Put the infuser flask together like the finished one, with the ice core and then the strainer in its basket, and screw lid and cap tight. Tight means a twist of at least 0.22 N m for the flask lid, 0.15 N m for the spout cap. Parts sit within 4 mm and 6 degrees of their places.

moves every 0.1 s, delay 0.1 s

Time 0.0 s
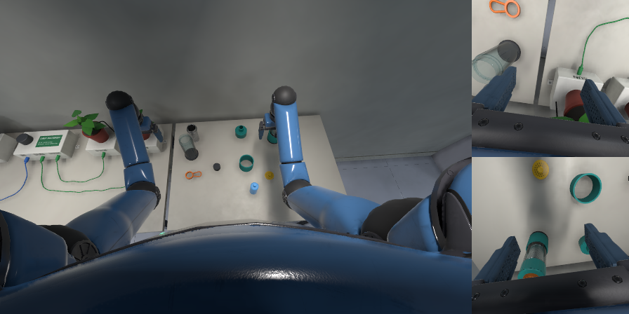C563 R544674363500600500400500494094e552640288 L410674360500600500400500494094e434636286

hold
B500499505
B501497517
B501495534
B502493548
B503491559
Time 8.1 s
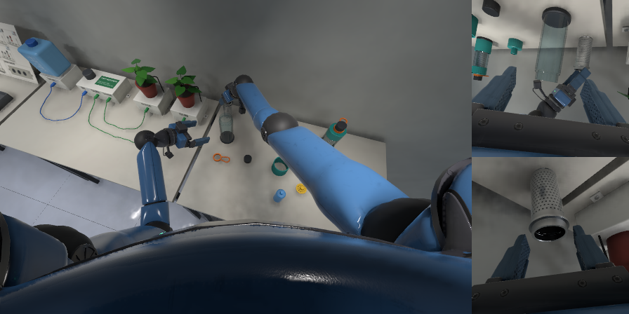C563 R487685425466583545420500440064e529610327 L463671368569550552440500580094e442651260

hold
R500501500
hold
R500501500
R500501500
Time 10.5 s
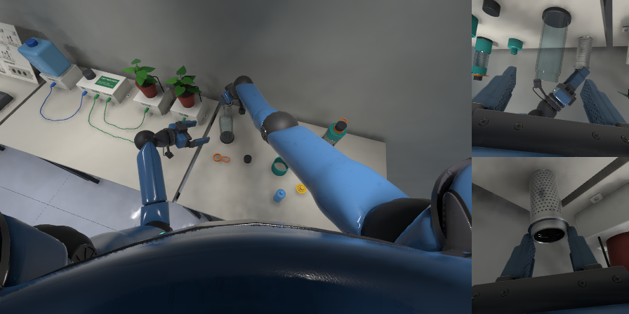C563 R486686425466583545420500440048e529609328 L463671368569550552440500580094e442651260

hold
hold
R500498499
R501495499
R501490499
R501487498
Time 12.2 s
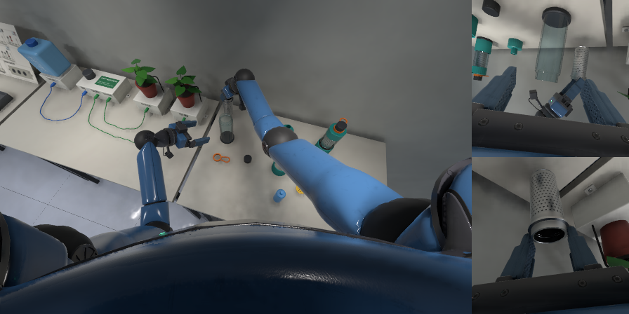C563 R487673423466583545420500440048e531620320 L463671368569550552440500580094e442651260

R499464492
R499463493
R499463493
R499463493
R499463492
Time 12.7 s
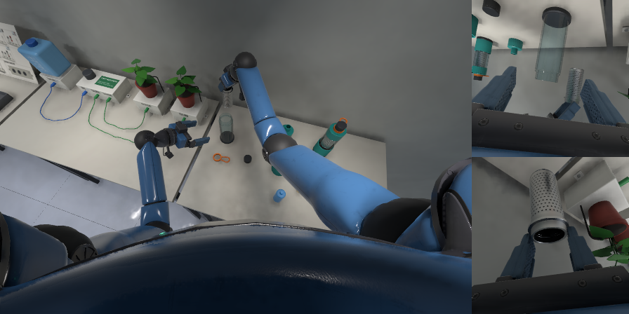C563 R487654419466583545420500440048e531622318 L463671368569550552440500580094e442651260

R499468488
R499475483
R499486475
R498494468
R498499463
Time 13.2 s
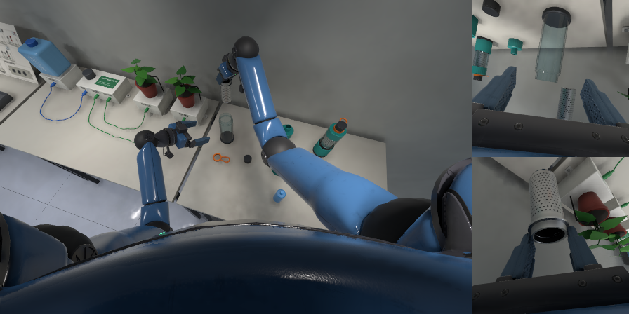C563 R486641409466583545420500440048e531627313 L463671368569550552440500580094e442651260

R499500463
R499502464
R498503467
R498504475
R498504485
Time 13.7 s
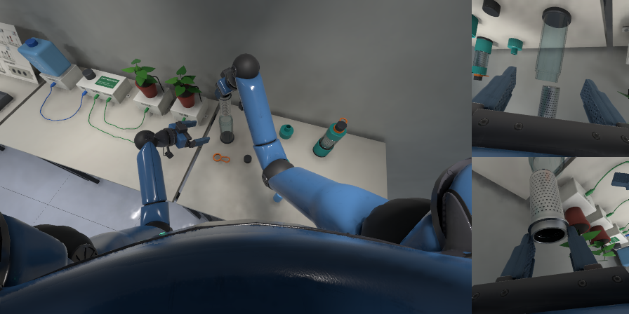C563 R486641390466583545420500440048e532636301 L463671368569550552440500580094e442651260

R499502493
hold
hold
R500500500
R501501500
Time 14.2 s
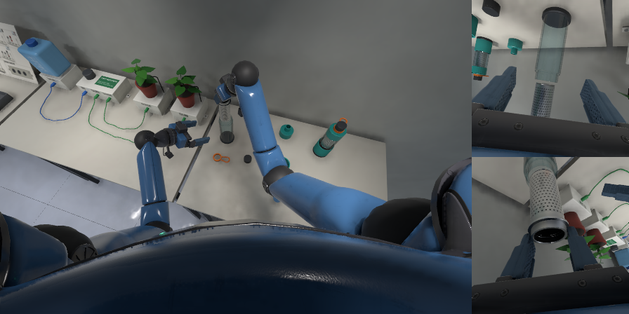C563 R486642387466583545420500440048e532637300 L463671368569550552440500580094e442651260

R502503501
R502504501
R501505501
R500506500
R500506500
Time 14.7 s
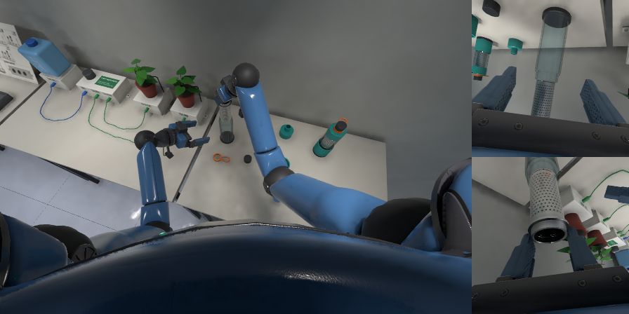C563 R486645388466583545420500440048e533638299 L463671368569550552440500580094e442651260

R500505499
R500503499
R500502499
hold
R500500500
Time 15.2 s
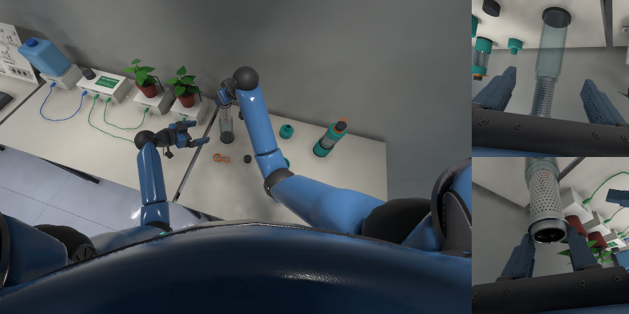C563 R486647388466583545420500440048e533639298 L463671368569550552440500580094e442651260

hold
hold
R500502500
R500507499
R500513499
R500517499
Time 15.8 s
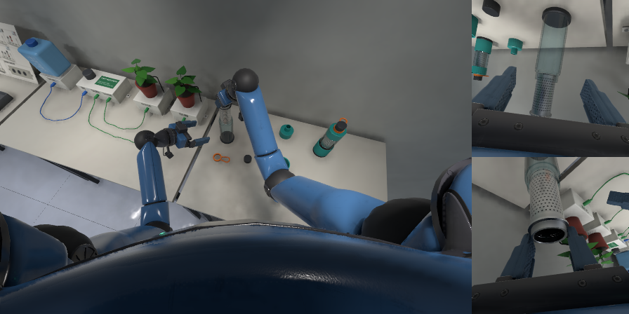C563 R486650388466583545420500440048e534639297 L463671368569550552440500580094e442651260

R500520500
R500521500
R500521499
R500520499
R500520499
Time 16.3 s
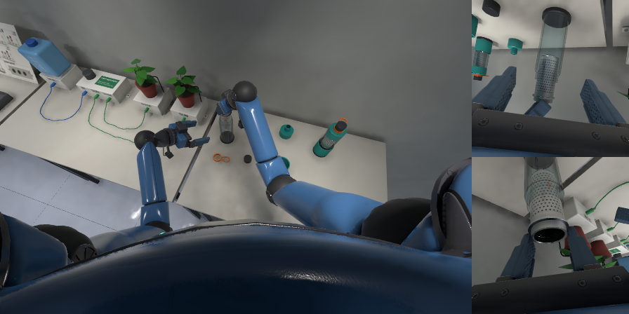C563 R486661388466583545420500440048e536642293 L463671368569550552440500580094e442651260

R500518500
R500514500
R500509499
R500504499
hold
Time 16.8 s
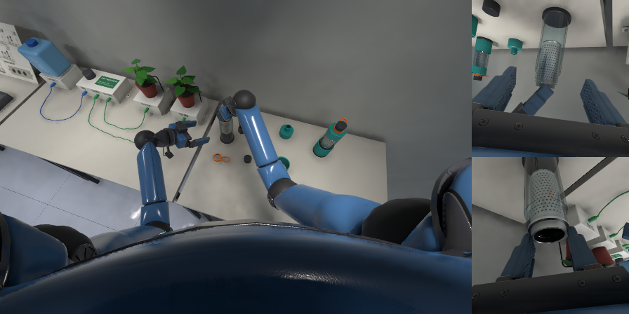C563 R486668388466583545420500440048e536643291 L463671368569550552440500580094e442651260

hold
R500500500
hold
R500500500
hold
hold
R500500500500500500516
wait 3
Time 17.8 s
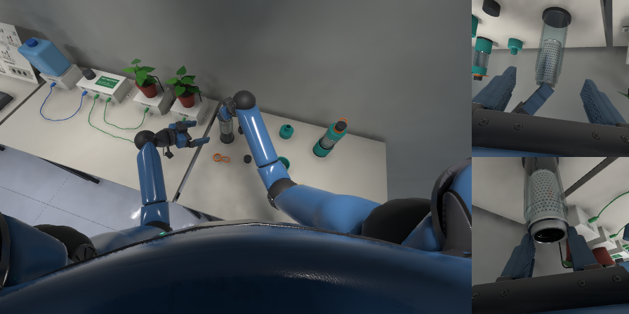C563 R486668388466583545420500440051e536643292 L463671368569550552440500580094e442651260

hold
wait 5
R501499499
R502497497
R504494495
R507490491
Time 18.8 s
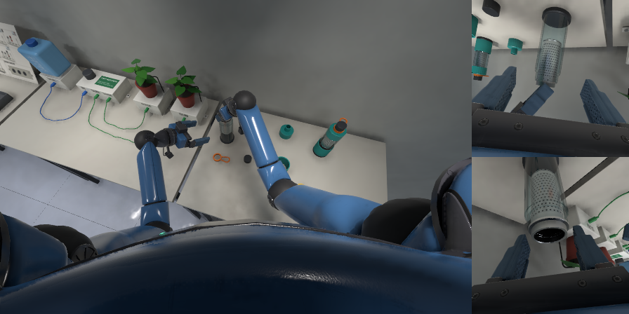C563 R486668387466583545420500440064e537643291 L463671368569550552440500580094e442651260

R509486488
R508489489
R505493493
hold
R500499499
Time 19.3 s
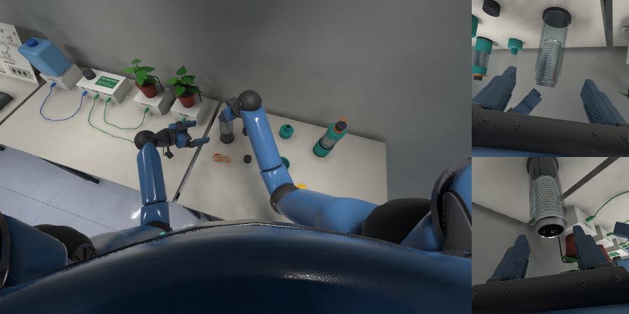C563 R490662382466583545420500440064e538645288 L463671368569550552440500580094e442651260

hold
hold
R504501495500501500470
R509503489499502500500
R516505480499503499500
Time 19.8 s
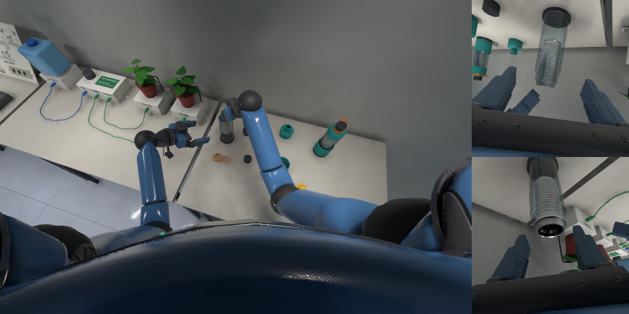C563 R491663381467583545419500441064e540646286 L463671368569550552440500580094e442651260

R521506473499504499500
R525509468498504499500
R526509467498504499500
R526509467498505499500
R526509468498505499500
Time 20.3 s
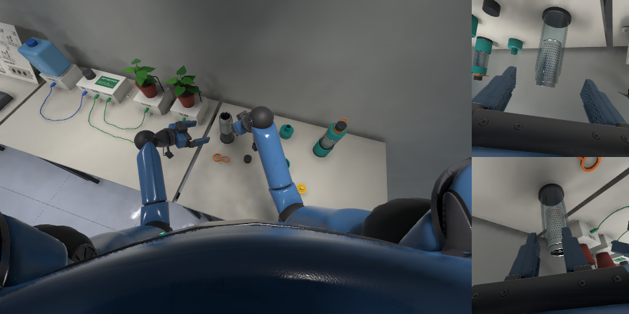C563 R504667365472585545415499447034e547651269 L463671368569550552440500580094e442651260

R526509468498504499500
R526509467498504499500
R526509466498505499500
R526508466498505499500
R526509466499505498500
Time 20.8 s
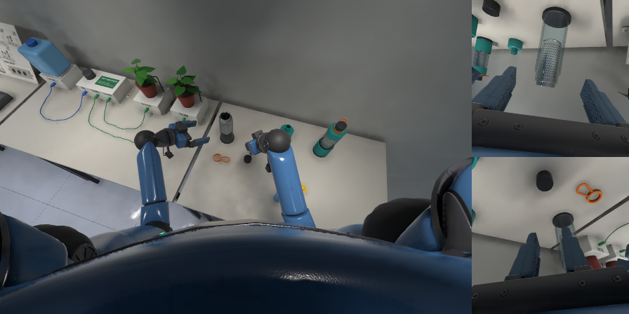C563 R518672347477587544411499455034e554653249 L463671368569550552440500580094e442651260

R525510467499505498500
R524510466498504499500
R523510466498504500500
R523511466499504500500
R523511466499504499500
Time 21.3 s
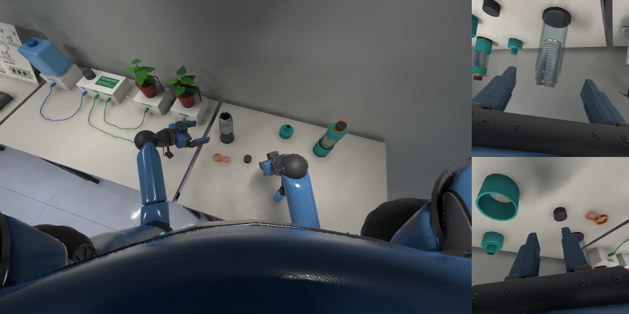C563 R532677329482588544407499463034e559648226 L463671368569550552440500580094e442651260

R523511465499504499500
R522512467499504499500
R519515471499504500500
R516518476499503500500
R510517484
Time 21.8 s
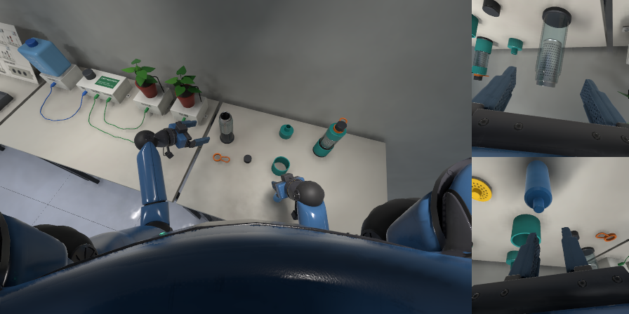C563 R544685311485589543405499470034e553639205 L463671368569550552440500580094e442651260

R505514492
R502508497 L500500500
hold
hold
R500500500500500500466
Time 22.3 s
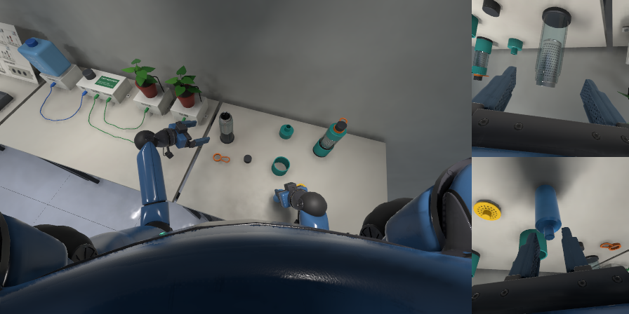C563 R546689308486589543405499470034e551637203 L463671368569550552440500580094e442651260

hold
hold
hold
hold
hold
hold
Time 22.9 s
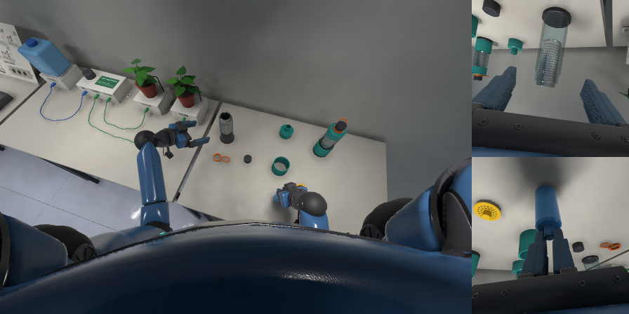C563 R546690308486589543405499470013e551637203 L463671368569550552440500580094e442651260

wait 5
R500494502
R499487503
R496478506
R493471510
R489470516500499500500
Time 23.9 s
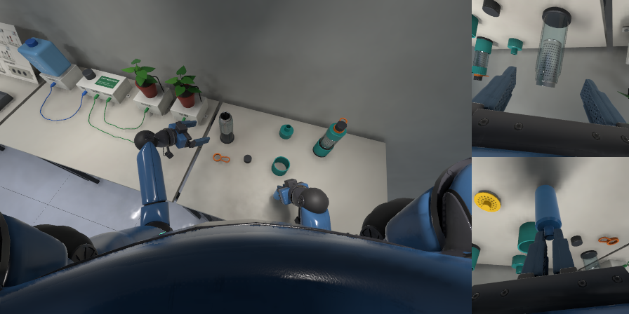C563 R544681311486589543405500470013e554639206 L463671368569550552440500580094e442651260

R484474522500498500500
R481477526500497500500
R479478528500497500500
R478479528500497500500
R478479527500497500500
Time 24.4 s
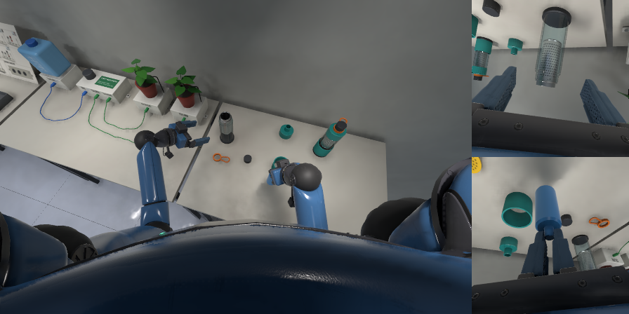C563 R534668324484589542406500466013e559649229 L463671368569550552440500580094e442651260

R479479527500497500500
R480479527500497500500
R480479526500497501500
R479479526500497501500
R479479527501497500500
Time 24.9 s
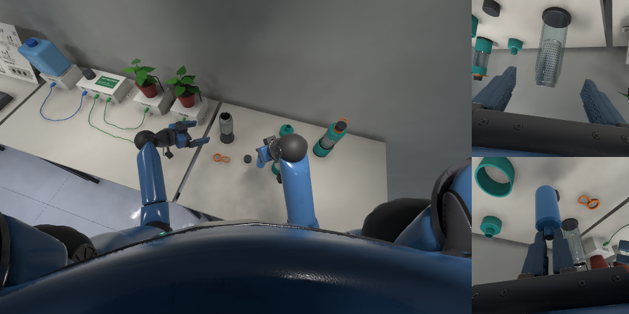C563 R522657339482589541408499461013e553653254 L463671368569550552440500580094e442651260

R479479528501497500500
R479478527500497500500
R479478527500497500500
R479480527500497500500
R479482528500497501500
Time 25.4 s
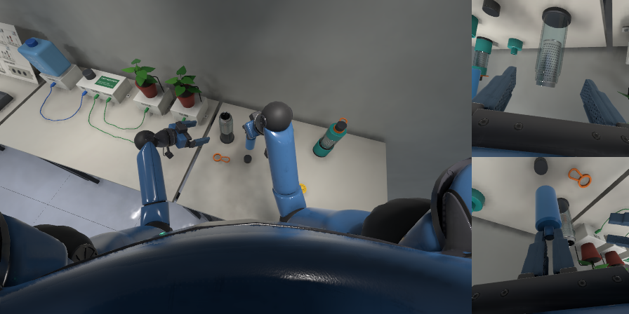C563 R511645354480589540410500456013e543649278 L463671368569550552440500580094e442651260

R479487529501497501500
R478493531501497500500
R478496532500497500500
R478497533500497500500
R478497533501496500500
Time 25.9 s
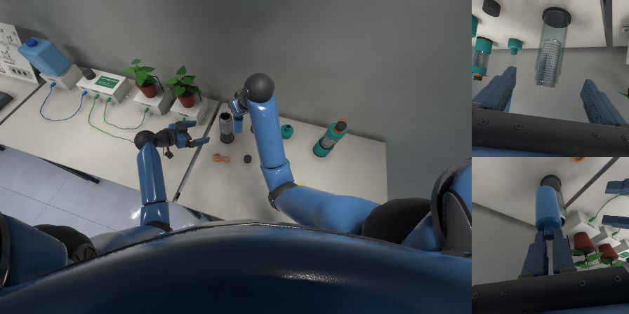C563 R498642371477589539413499450013e535642293 L463671368569550552440500580094e442651260

R478497533501497500500
R479499531501498501500
R480501528501498501500
R485502521
R491502513
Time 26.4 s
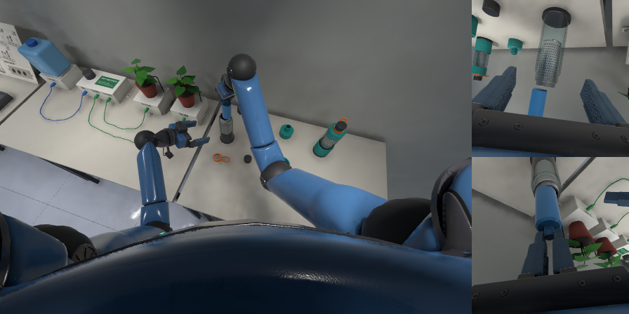C563 R487642387475589538415499447013e530634304 L463671368569550552440500580094e442651260

R497501506500500500500
R500500501
hold
hold
hold
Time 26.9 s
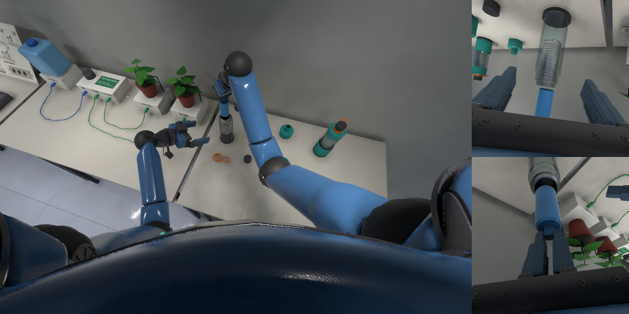C563 R486642389475589538415499447013e529633305 L463671368569550552440500580094e442651260

hold
R500500499
R500501497500500499500
R500503496499500499500
R500504497
R500506498
R500508499
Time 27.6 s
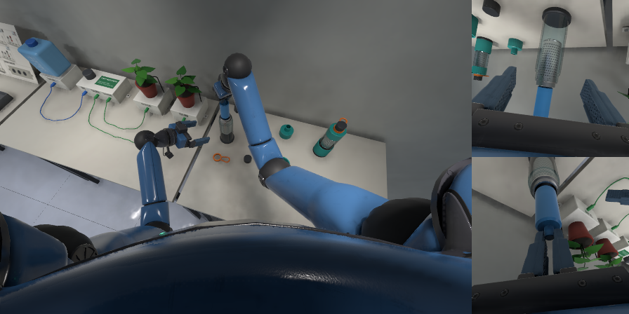C563 R486644387476590537415500447013e529634304 L463671368569550552440500580094e442651260

R500508500
R500507500
R500507500
R500507499
R501505499
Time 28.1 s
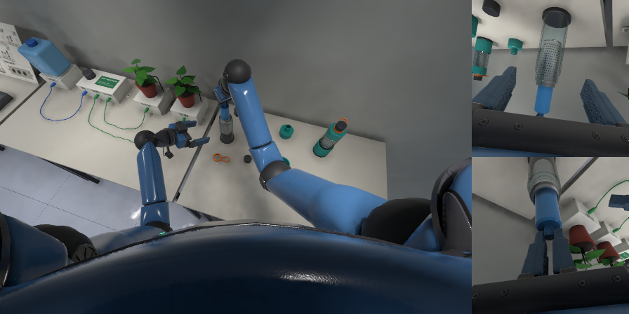C563 R486649387476590537415500447013e530635302 L463671368569550552440500580094e442651260

R501503499
hold
hold
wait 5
R499501499
R499504500
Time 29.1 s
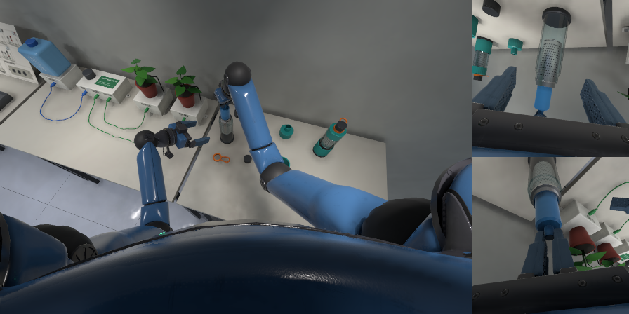C563 R486650387476590537415500447013e530636302 L463671368569550552440500580094e442651260

R500509500
R501513499
R500516499
R500516500
R500516500
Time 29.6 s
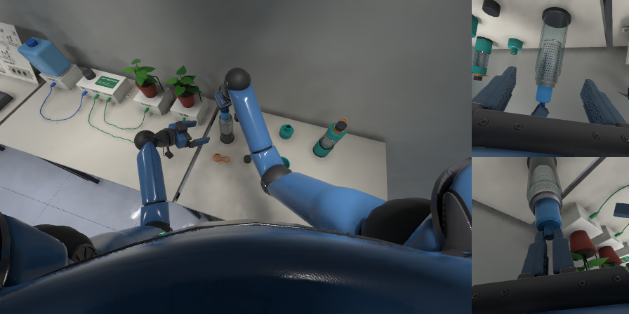C563 R486657387476590537415500447013e531637299 L463671368569550552440500580094e442651260

R500517499
R500517499
R500515499
R501511500
R500506500
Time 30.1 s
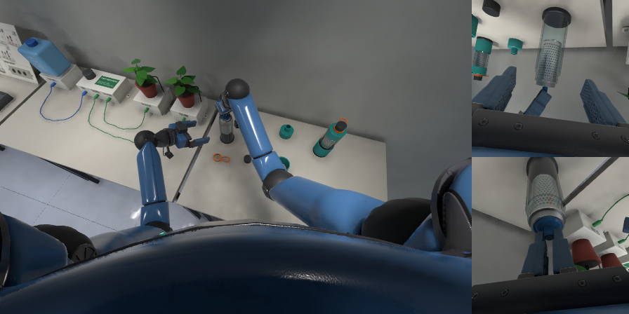C563 R486666387476590537415500447013e532639297 L463671368569550552440500580094e442651260

hold
R500500499
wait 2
R500500500500500500515
R500500500500500500505
hold
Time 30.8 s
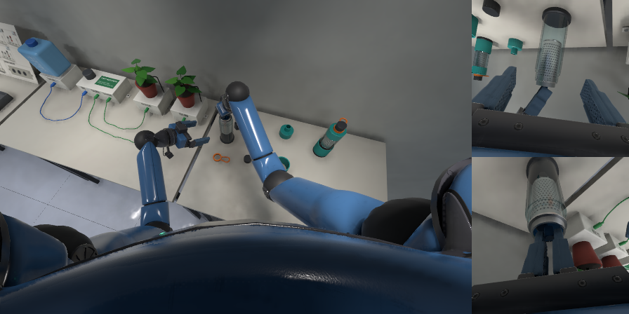C563 R486667387476590537415500447013e533639297 L463671368569550552440500580094e442651260

hold
hold
hold
hold
hold
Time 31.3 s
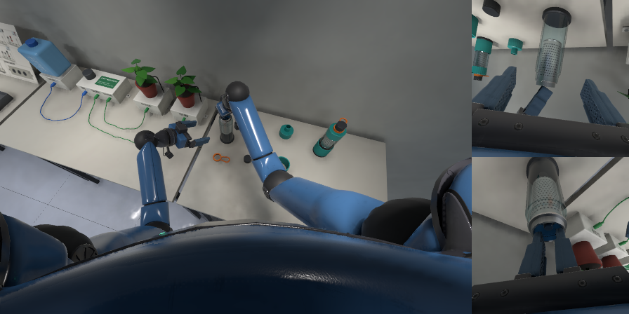C563 R486667387476590537415500447018e532639297 L463671368569550552440500580094e442651260

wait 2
R501497500
R501494499
R501490498
R501488498
R501490498
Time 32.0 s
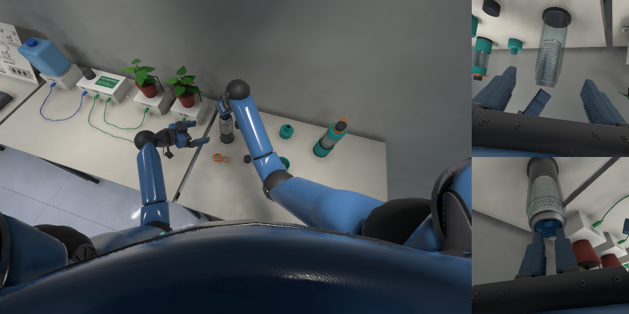C563 R487663386476590537415500447018e532639297 L463671368569550552440500580094e442651260

R501493498
R501496499
hold
hold
R504500496499501500516
